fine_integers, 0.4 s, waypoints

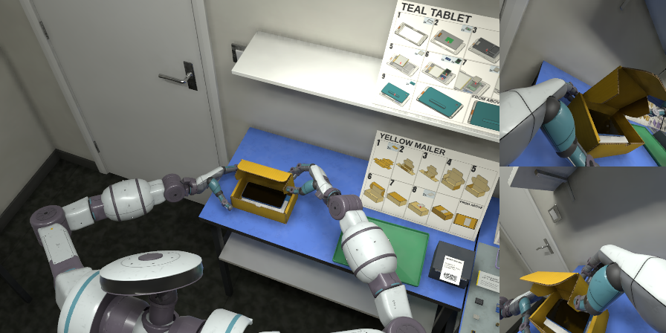R 791 -166 948, -2 84 -55, 98 13 17, 34, tips 21 30 153, 30 86 154, 6 85 154. L 771 32 839, -6 -94 -34, -100 6 0, 119, tips 22 28 143, 30 -145 143, 6 -144 146. Base. Camera -277 -493 2487, 56 25 -79, 34 -94 -6
79103,-16615,94806,-14506,-18252,-9689,3443,2147,3047,15323,3017,8565,15423,619,8496,15424,77129,3244,83889,14074,-14992,9838,11900,2190,2752,14329,3002,-14499,14345,611,-14434,14609,0,0,0

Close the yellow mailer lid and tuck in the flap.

79100,-16577,94816,-14508,-18252,-9691,3449,2161,3025,15324,3013,8554,15417,622,8478,15455,77243,5822,84618,14073,-14984,9842,11900,2108,2817,14269,3007,-14379,14428,613,-14430,14617,-2,-12,-2
